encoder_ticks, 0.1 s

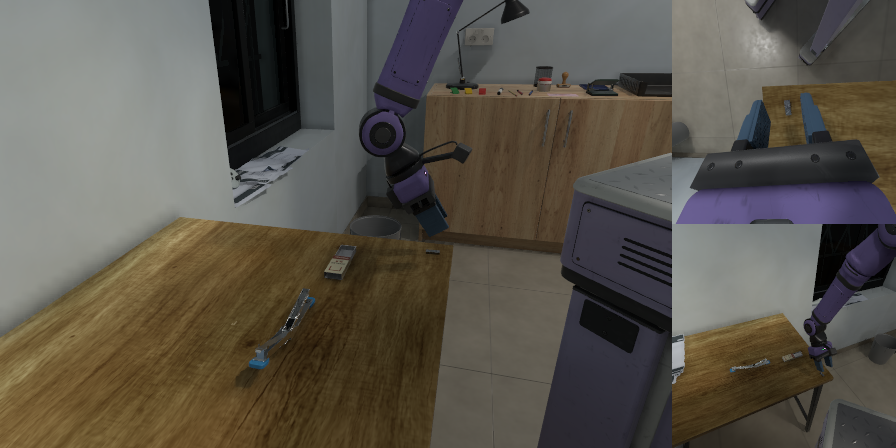R joints -44 60 10 99 -11 54 8, 556 328 67, -33 -41 -85, -78 62 0, 40. Camera -11 833 402, 80 -43 -41, -48 -88 -2
1552,2735,2158,3174,1924,2659,2142,40

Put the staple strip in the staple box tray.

1552,2745,2157,3170,1925,2654,2144,28
